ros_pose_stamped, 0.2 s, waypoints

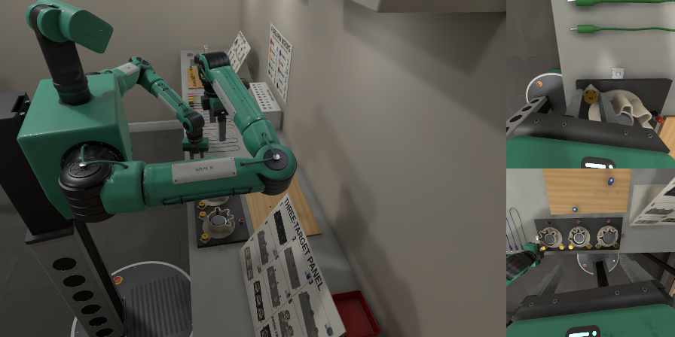R 423 31 367, 0 0 -100, 0 -100 0, 110. L 393 323 22, 0 0 -100, 94 -34 0, 32. Base. Camera 215 -825 900, 29 73 -62, 94 -34 3
right_pose: {position: {x: 0.4231, y: 0.0309, z: 0.3674}, orientation: {x: 1.000, y: 0.000, z: -0.001, w: 0.001}}
right_gripper: {position: 0.1100}
left_pose: {position: {x: 0.3929, y: 0.3231, z: 0.0223}, orientation: {x: -0.819, y: -0.574, z: -0.001, w: 0.001}}
left_gripper: {position: 0.0321}
base: {forward: 0.0000, left: 0.0000, turn_left: 0.000}

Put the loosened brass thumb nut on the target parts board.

right_pose: {position: {x: 0.4229, y: 0.0307, z: 0.3676}, orientation: {x: 1.000, y: 0.000, z: 0.000, w: 0.000}}
left_pose: {position: {x: 0.3924, y: 0.3240, z: 0.0222}, orientation: {x: -0.930, y: -0.367, z: 0.000, w: 0.000}}
